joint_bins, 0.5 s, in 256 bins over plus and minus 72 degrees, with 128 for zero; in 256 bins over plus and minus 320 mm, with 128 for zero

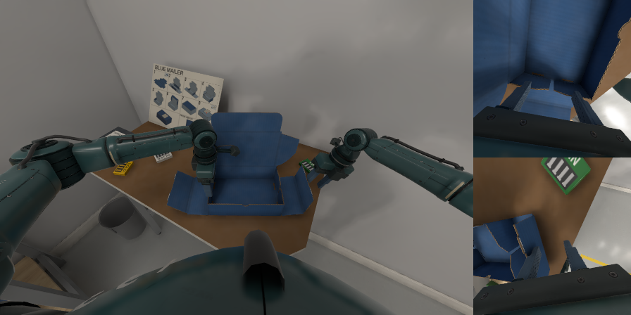R joints 60 45 -72 80 86 -75 24, 507 -224 66, -3 31 -95, 10 -95 -31, 46. L joints 67 34 -83 95 70 -86 -24, 461 134 82, 1 1 -100, -100 -8 -1, 80. Torso joints 494. Base. Camera 108 8 574, 70 7 -71, 10 -99 0

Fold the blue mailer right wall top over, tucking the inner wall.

111 122 145 116 168 138 100 152 128 128 128 128 128 128 128 187 129 128 128 128
